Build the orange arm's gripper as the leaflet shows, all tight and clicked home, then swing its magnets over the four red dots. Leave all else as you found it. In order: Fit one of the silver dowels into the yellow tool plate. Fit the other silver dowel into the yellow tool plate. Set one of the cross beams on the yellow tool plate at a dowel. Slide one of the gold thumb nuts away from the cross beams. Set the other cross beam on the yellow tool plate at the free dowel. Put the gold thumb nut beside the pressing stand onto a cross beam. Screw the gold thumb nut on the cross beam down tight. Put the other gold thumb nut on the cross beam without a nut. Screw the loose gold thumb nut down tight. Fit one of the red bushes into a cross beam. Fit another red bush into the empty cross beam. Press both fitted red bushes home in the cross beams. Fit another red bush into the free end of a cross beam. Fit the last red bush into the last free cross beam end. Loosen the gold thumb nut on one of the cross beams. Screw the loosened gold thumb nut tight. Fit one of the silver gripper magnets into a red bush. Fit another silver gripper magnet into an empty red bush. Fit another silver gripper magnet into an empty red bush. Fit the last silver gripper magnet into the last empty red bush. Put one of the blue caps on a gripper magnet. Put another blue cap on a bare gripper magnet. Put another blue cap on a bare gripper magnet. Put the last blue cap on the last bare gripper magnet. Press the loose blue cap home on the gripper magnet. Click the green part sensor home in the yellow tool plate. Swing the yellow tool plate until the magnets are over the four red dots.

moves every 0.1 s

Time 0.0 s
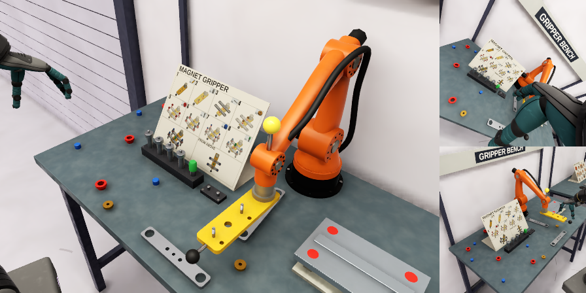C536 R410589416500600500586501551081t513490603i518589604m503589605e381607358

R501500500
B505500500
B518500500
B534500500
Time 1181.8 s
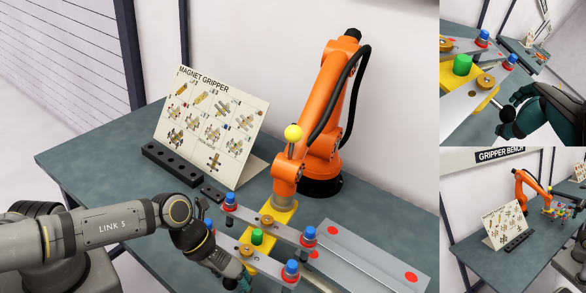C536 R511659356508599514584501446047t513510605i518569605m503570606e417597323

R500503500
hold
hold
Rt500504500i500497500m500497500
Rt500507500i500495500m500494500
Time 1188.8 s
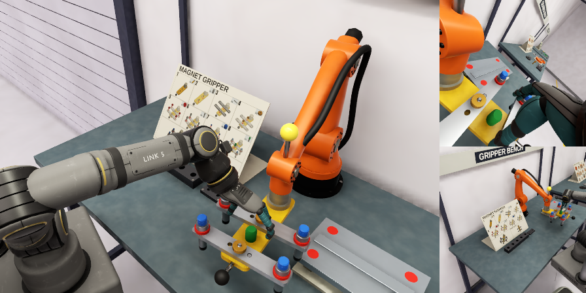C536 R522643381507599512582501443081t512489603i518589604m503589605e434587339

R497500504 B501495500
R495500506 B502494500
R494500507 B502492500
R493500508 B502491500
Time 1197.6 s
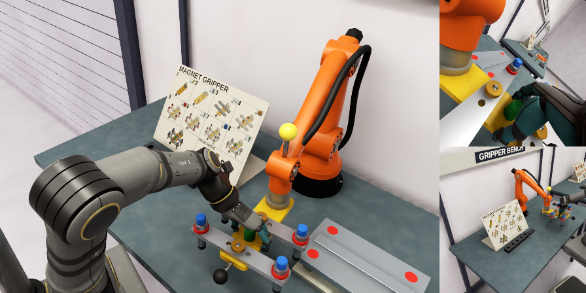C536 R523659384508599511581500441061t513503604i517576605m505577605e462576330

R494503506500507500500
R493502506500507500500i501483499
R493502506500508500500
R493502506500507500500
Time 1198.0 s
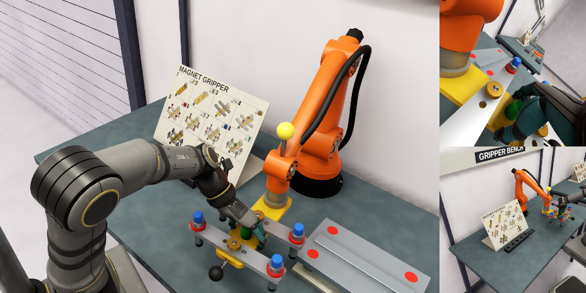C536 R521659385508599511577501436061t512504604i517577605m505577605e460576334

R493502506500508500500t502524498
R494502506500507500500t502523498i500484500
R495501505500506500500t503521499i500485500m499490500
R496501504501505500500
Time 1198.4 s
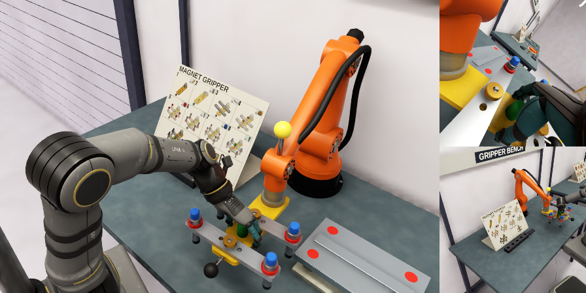C536 R519659387509599510571500430061t510503604i518576605m505578605e456575341

R497501503501504500500t504520499i499486500
Rt504521499
Rt504523498i499484499m498489499
R499502501t505525498i500483499
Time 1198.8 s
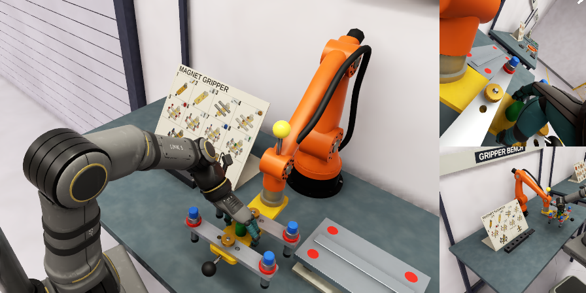C536 R519659388509599510570501428061t507503604i517576605m505578605e455575343

Rm498489499
Rt507524499i500484500
Rt507523499i500485500m498490500
Rt506521499i500486500
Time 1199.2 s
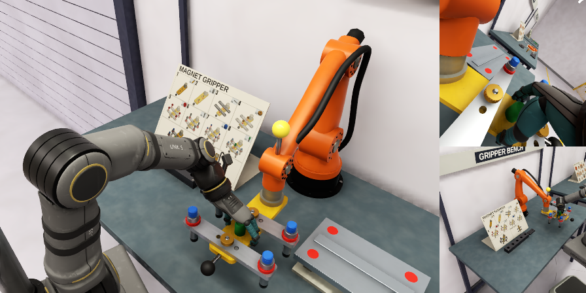C536 R519659388509599511570501428061t507502604i517575605m505577605e455575343

hold
Rt507524499i501485500
Rt507526498m498490499
Ri500484499
R499502500499502500500i500484499m498490499
R499502500t506527498
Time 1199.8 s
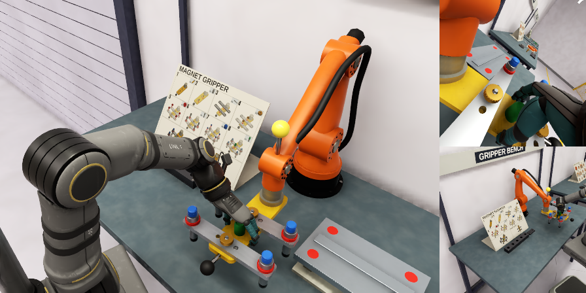C536 R518658388509599510570501428061t506502604i517575605m505577604e454575343

R498502501499504500500t507526498
R497502502500505500500t507525499i500485500
R496502504500506500500t507524499m498490500
R495502505500506500500t507523499i500486500
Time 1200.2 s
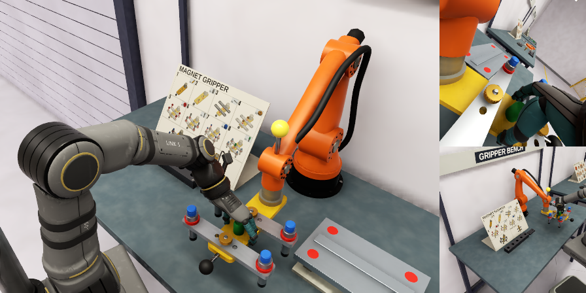C536 R518659389509599510567501425061t505503604i517575605m506577605e450575348

R495502505499507500500t508524499i500485499
R495502505499507500500t509526498i500484499m498489499
R496502505500507500500
R497503504500506500500
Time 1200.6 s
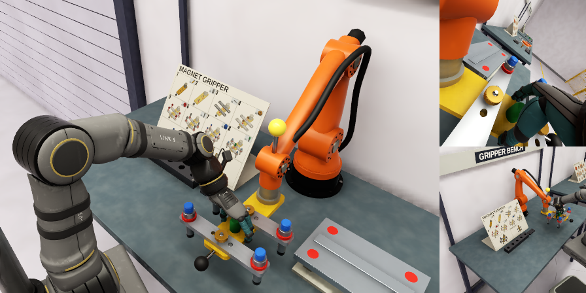C536 R516658391510599509562501421061t503503603i517575605m506577605e445576354

R498503503
Rt510526499
R500503500500502499500
hold
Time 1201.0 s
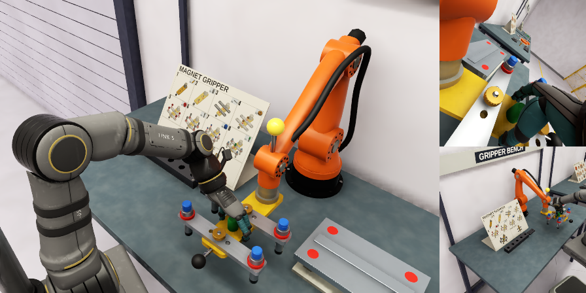C536 R515659391510599509560501420061t502502603i517574605m506577605e444576356

Rm498490500
hold
hold
hold
R501502500499502500500
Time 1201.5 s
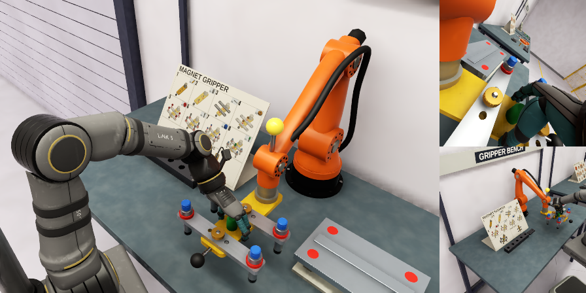C536 R515658392511599509560501420061t502501603i517572605m506575605e444576356

R501502501500503500500
R500503502500505500500
R500503503500506500500
R499503504499506500500
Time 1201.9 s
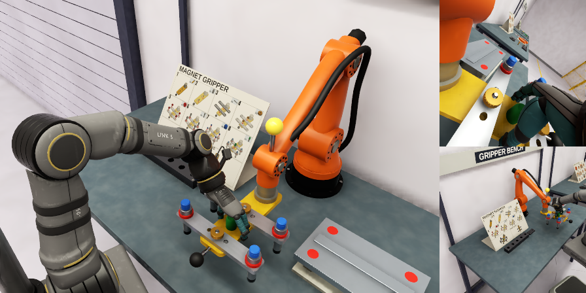C536 R515658392511599509557501418061t501501603i517573605m506576605e443577358

R497503505499507500500
R497503506500507500500
R497503507500507500500
R498504506500506500500
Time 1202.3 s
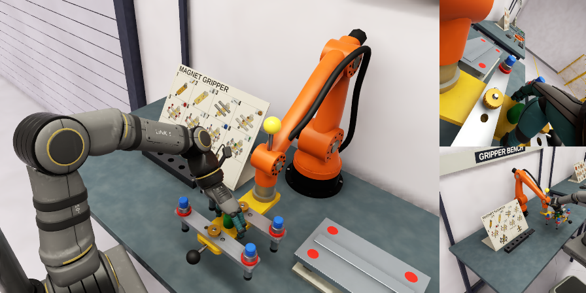C536 R513658394511599508552501414061t499502603i518573605m506577605e441578362

R499504506500506500500
hold
R501504504500504500500
hold
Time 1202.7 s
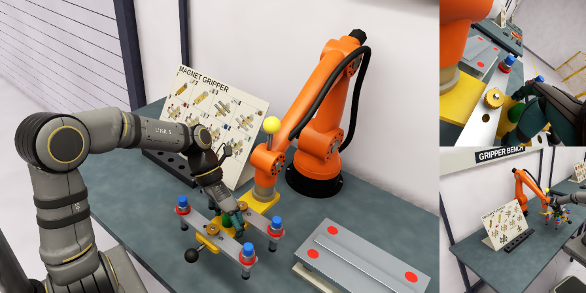C536 R513658395512599507548501412060t498504603i518575605m507579605e441579364

hold
hold
hold
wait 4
R501503503500502500500
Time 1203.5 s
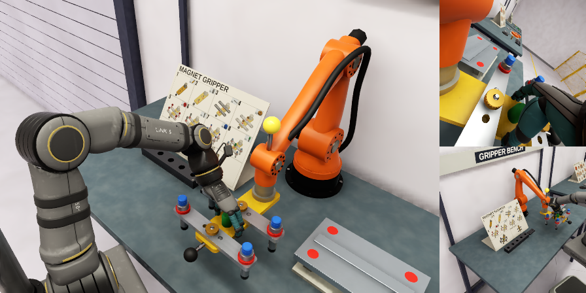C536 R512658395511599507548501412060t498503602i518575605m506578605e440579364

R500503504500503500500
R499502505500505500500
R498502506500506500500
R497502507500508500500
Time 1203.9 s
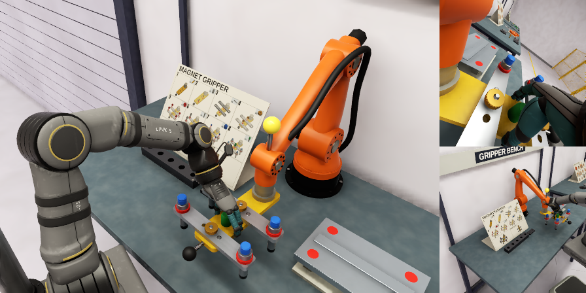C536 R512658395511599507545501411061t498504603i518576605m507579605e440579365

R496502508500508500500
R496502508500509500500
R496502508500509500500
R497502508500509500500
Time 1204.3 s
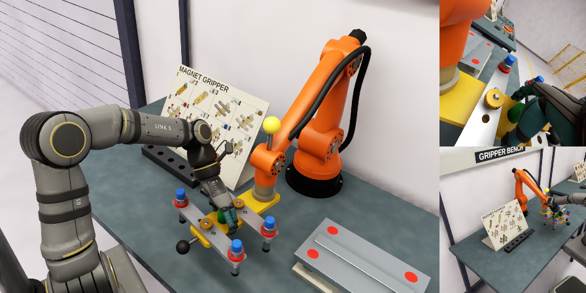C536 R510658397512599505538501407060t499503603i518575605m507578605e439581368

R498503508500509500500
R498502508500508500500
R499502507500507500500
R500502506501505500500
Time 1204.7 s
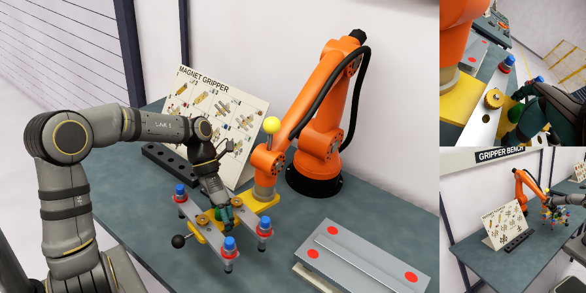C536 R508658399512599504530500405061t498503603i518575605m506578605e439583372

R501502504501504500500
hold
hold
hold
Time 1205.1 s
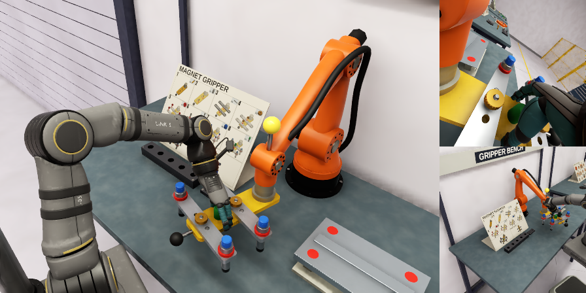C536 R508658400512599504528501404061t498502603i517574605m506578605e439583372

hold
hold
R502502502500503500500
R500502504500504500500
R498502508500506500500
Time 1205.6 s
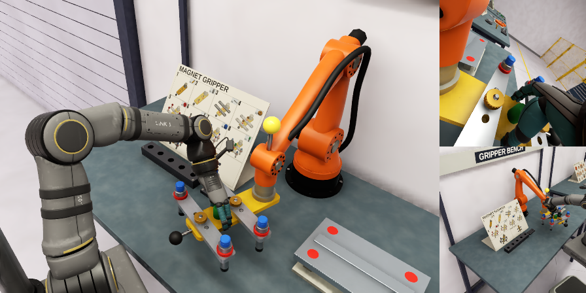C536 R508658400513599504527500404061t499502603i518574605m506578605e438584373

R496502510501507500500
R495502513501509500500
R494502515501509500500
R494502516500510500500
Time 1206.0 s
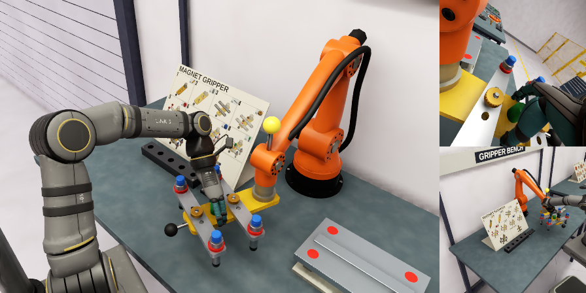C536 R505658404513599503519501402061t500503603i518575605m506579605e438585376

R494502516500510500500
R494502516500510500500
R494503516500510500500
R494502517500510500500
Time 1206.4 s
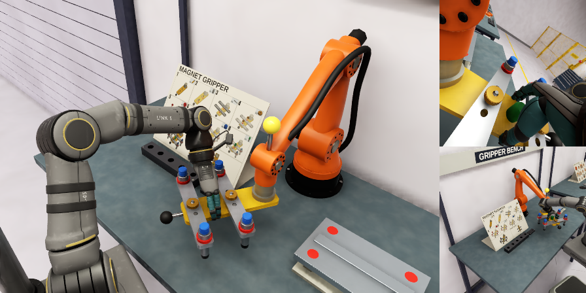C536 R503658408513599502510501400061t503504603i517576605m506578605e438589380

R495502518500510500500
R495502518500510500500
R496502518500510500500
R496502518500509500500t508525498
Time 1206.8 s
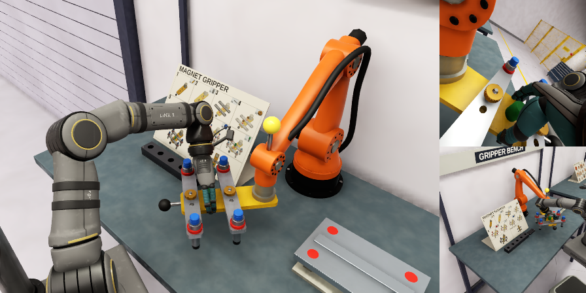C536 R501658414514599501498501400061t507504604i517576605m506578605e439593385

R496503518500509501500
R497503518500509501500
R498503518500510500500
R498502518500510500500t504523498
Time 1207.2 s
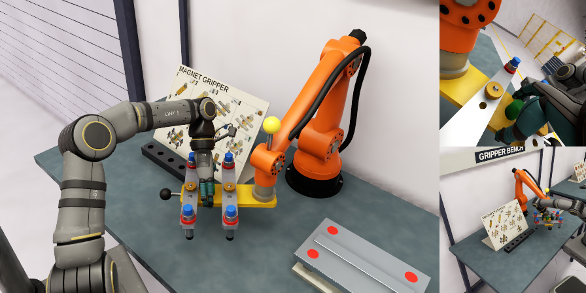C536 R501659419514599499489500401061t510504604i517577605m505578605e442597389

R500501518500511500500t504522499i500484500
R501501517500512500500t503520499i500485500m499490500
R502502516500513500500t502519499i500486500
R503502514500511500500t502521499i500485500
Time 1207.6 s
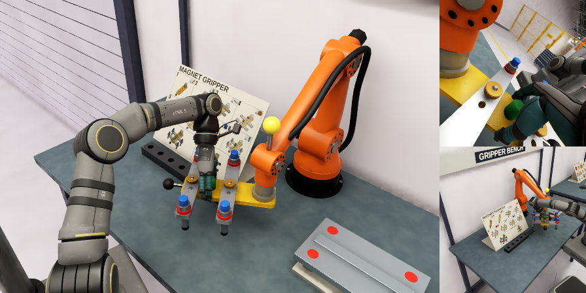C536 R501658424514599497476500403062t511503604i518577605m506578605e446602393

R502503512500509500500t503524498i500483499m498488499
R502503510500507500500t503525498i500482499
R502503508501505500500
hold
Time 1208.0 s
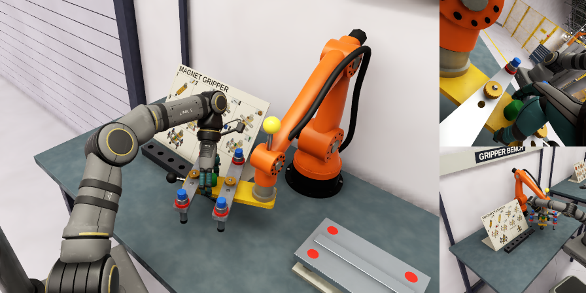C536 R501659427513599496468500405061t512502604i517576605m506577605e450606396

hold
R501503500500501500500t502526498i500485500
hold
hold
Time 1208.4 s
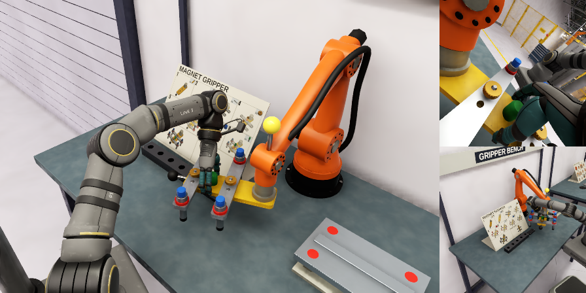C536 R501659428513599496467500406061t513500604i517574605m505575604e451606396

Rt502528498i500485499
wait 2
R503502496501499500500
R505502492
R509502486500497500500
R512502482500496500500
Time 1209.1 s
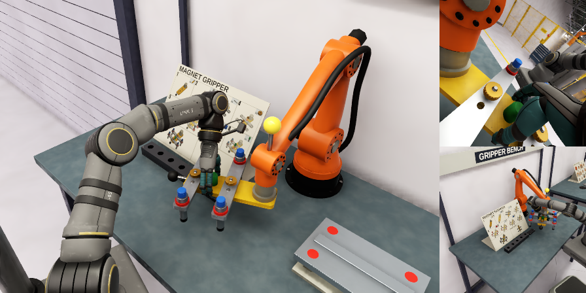C536 R502659427513599496468501405061t512499604i517573605m505574604e450605395

R515502478500494499500t502529498m499493500
R517502476501493499500t502529498
R518502475501492499500
R519503476501492500500t502529498
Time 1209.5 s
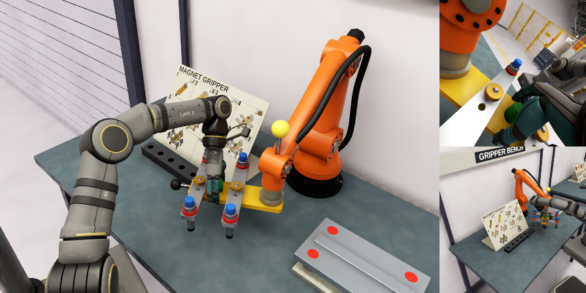C536 R507659420513599497475501403061t511500604i516573605m504574605e449601393

R518503477500492500500
R519502477500492500500t503527498
R519502476500492500500t503526498i501486500
R519502477501492500500i501487500m499493500
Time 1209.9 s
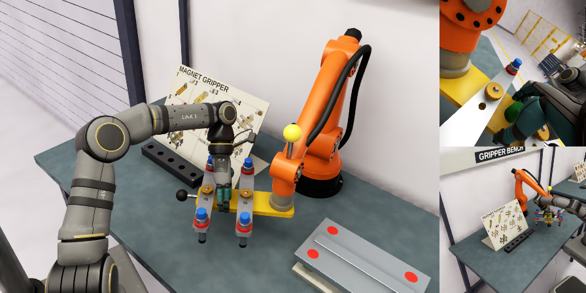C536 R511659414513599498483500401061t511501604i516574605m504575605e448598390

R520502478501492500500t502525499
R520503479501492499500
R521503480500492499500t502527498i501485500m499491500
R521503480501492500500t503528498
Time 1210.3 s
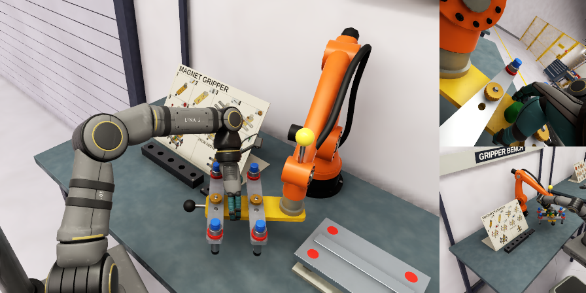C536 R518659406514599499493500400062t511500604i516573605m504575605e448595388

R522503481501492500500
R523503481501492500500t503528498i501485499
R523503482501492500500
R523502482501492500500
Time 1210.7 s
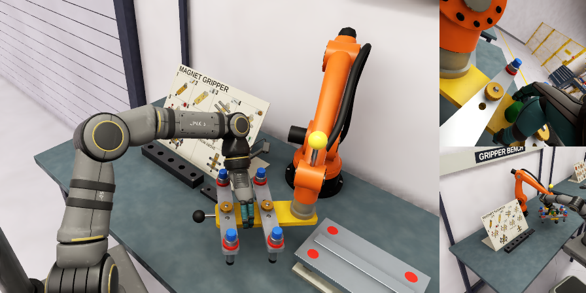C536 R524659401513599500501500400061t511501604i517574605m504575605e450594386

R523502483501491500500i501486500
R524501483501491500500t502526499
R525501483501491500500t502524499i501487500m499493500
R525501483502492500500i501487500
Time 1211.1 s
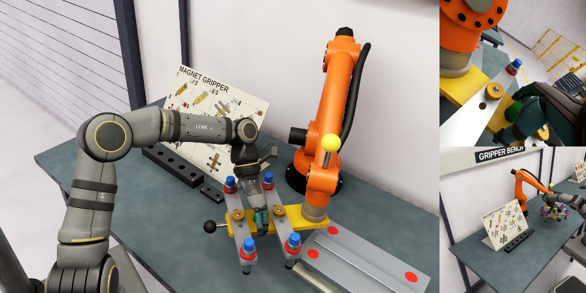C536 R530659396513599501510499401061t511501604i516574605m504575605e452592385

R525501483501492500500t503527498i501485499m500492499
R525502485501491500500t503528498
R526502486501491499500m499491500
R527501486501491499500i501485500
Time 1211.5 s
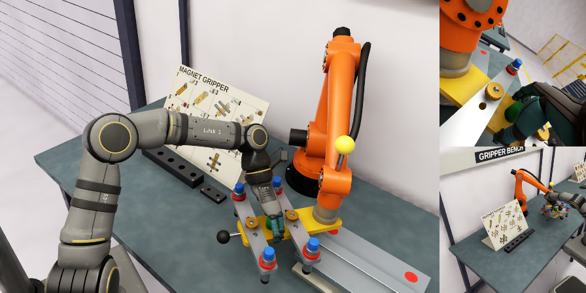C536 R539659391513599503521500402061t511501604i516574605m504575604e455592384

R527501486501492500500i501485500
R527501487501491500500t502526498
R527501487501491500500
R528501488501491500500t503528498
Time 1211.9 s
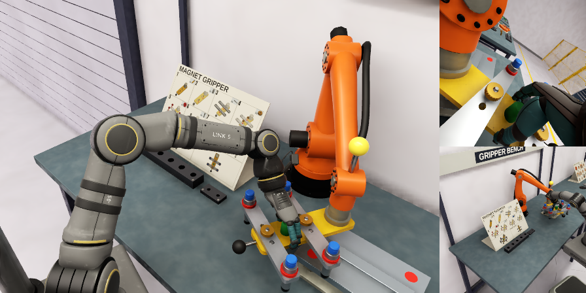C536 R546659387513599504528500404061t511501604i516575605m504575605e459592383

R528502489501492500500
R529503490501492500500
R529502491501491500500
R529502492501491500500
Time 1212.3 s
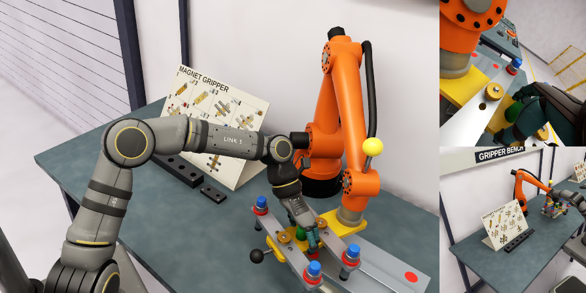C536 R555659384512599505538500408061t511501604i516574605m504575605e464593382

R529502492501491500500t503527498
R530502492501491500500
R530502493500491499500
R529502493500491500500
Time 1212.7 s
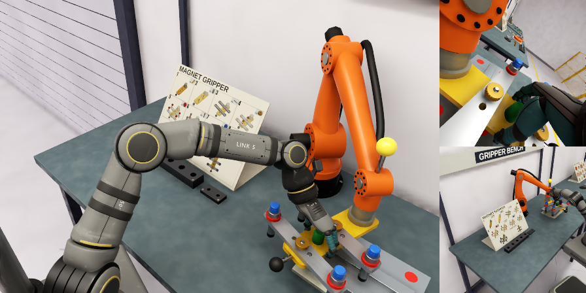C536 R564659381511599507547501412061t510501604i516575605m504575605e470594381

R529502494500492499500
R528502495501492500500
R529501496501492500500
R529502497501491500500
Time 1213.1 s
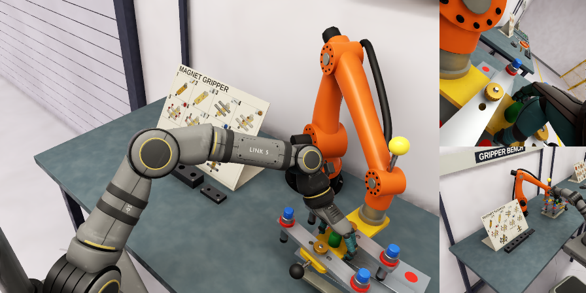C536 R573658380511599508555501416062t510501604i516575605m504575605e476597379

R530502498500491500500t504528498
R530502498500491500500t504528498
R527502498501492500500
R522502498501493500500
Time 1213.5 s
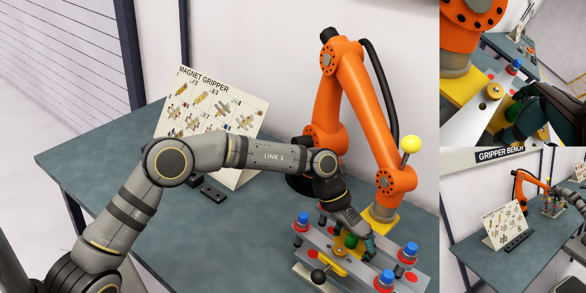C536 R582659379510599508562500422061t511501604i516575605m504575605e482600378

R516502499
R511501500501497500500
R507501500501498500500
hold
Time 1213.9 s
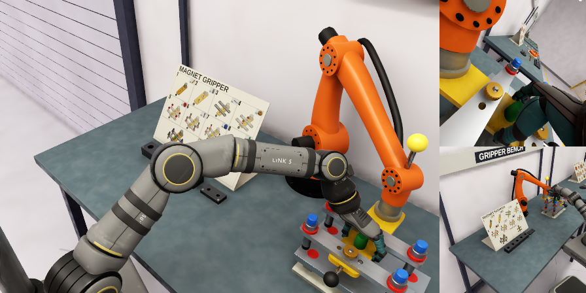C536 R586659379510599509566500425061t511501604i516575605m504575605e485602376

hold
hold
Ri501484499
hold
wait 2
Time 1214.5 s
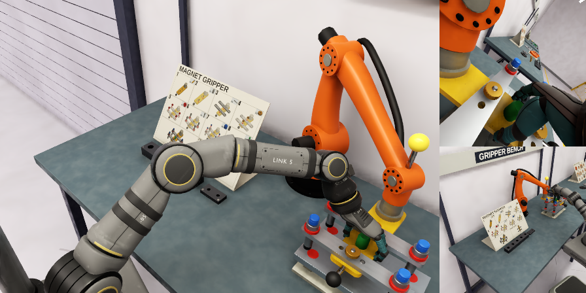C536 R586658379510599509566500425061t512502604i517575605m505577605e485602376

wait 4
R500502500
R501502500
R503502500
R504502500501499500500
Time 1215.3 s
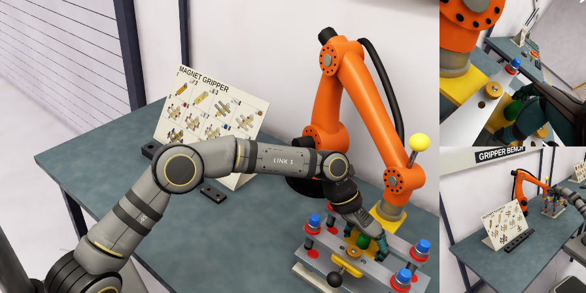C536 R587658379510599509567500425061t512502604i517575605m505577605e486602376

R505502500
R506502500501498501500
R507501500t502526498
R507501499501498501500i501485500
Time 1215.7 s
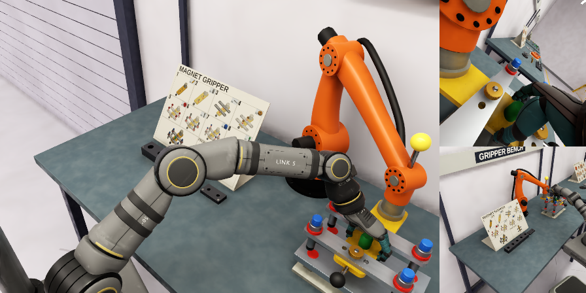C536 R588659379510599509568500427061t511501604i516575605m505576605e487603376

R506501500
R504501500
R502502501501499501500i501484499
R501502500t502527497
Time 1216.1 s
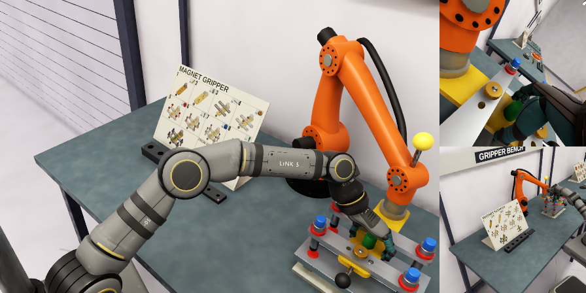C536 R590658379510599509569500428062t511502604i517575605m505577605e488604375

hold
R500502500
Rt502525498
Rt502523499i500485500m499490500
Rt502521499i500486500m499491499
Rt502520499i500487500
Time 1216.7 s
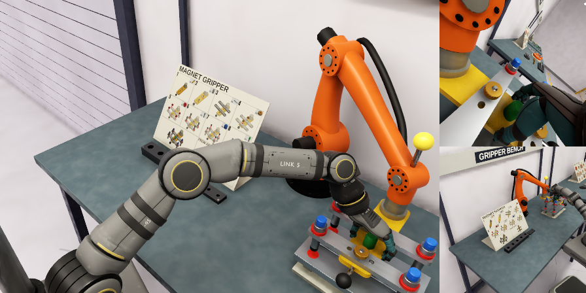C536 R590658379509599510570501428062t512502604i517576605m505577605e489604375

Rt502524498i500485499m498490499
Rt502526498i500483500
hold
Rt502525498i501485500
Rt501512500i501492500m499495500
Rt501500500i501500500m499500501
Rt501498500i500503500m499502501
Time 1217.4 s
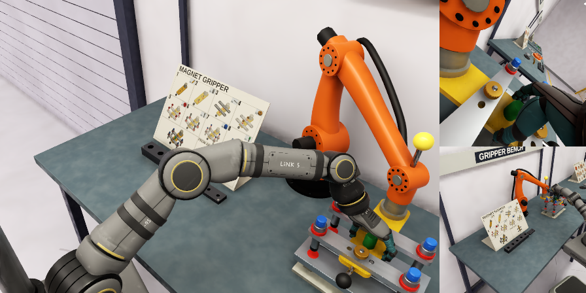C536 R590659379509599510570501428065t512500604i517577605m505579605e489604375

Rt501495500i501506500m499505500
Rt500491500i500509500m499510501
R500501500500500500500t500491499i500509499m499509500
Ri500506499
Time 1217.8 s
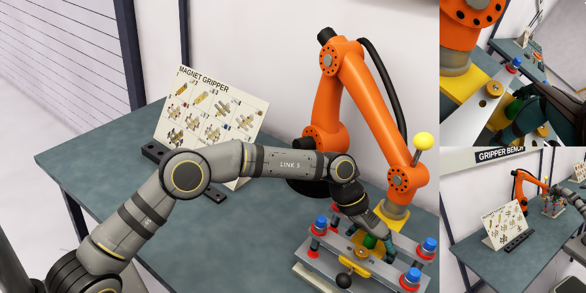C536 R590659379509599510569501428081t512491604i517588604m503589605e489604375

hold
hold
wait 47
R500496500
R500493500
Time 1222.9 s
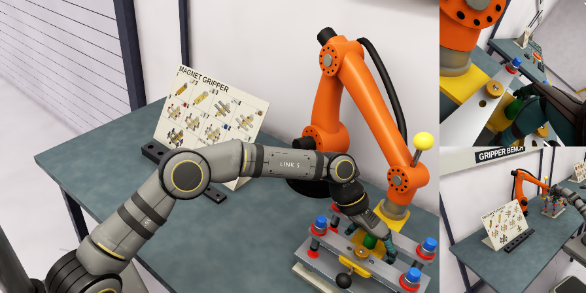C536 R590659379509599510569501428081t512489603i517589604m503590605e489604375

R500488499
R499485497
R499481497
R498479497
